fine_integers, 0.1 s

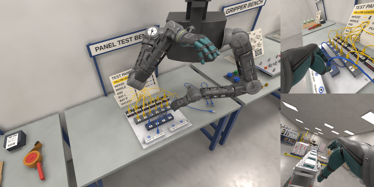R 439 58 738, 47 60 -65, 63 28 72, 96, tips 15 -12 123, 21 106 124, 4 106 125, -13 107 122. L 198 -73 151, -30 -18 -94, -51 86 0, 1, tips 15 -35 124, 16 -58 126, 7 -45 63, -10 -44 56. Base. Camera 1067 -33 1109, -70 -24 -68, -25 97 -9
43934,5846,73791,12986,23956,12437,9600,1497,-1197,12309,2111,10566,12424,396,10619,12530,-1254,10669,12162,19810,-7275,15134,7412,-26956,1305,126,1480,-3529,12386,1576,-5795,12562,669,-4516,6291,-991,-4357,5555,0,0,0

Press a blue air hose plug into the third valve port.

43901,5861,73768,12981,23962,12441,9600,1493,-1193,12310,2112,10562,12425,394,10616,12531,-1256,10666,12164,21463,-11236,14414,6326,-25623,1628,0,1988,-6685,10895,2276,-2599,10864,662,-4515,6236,-989,-4318,5557,11,-1,1
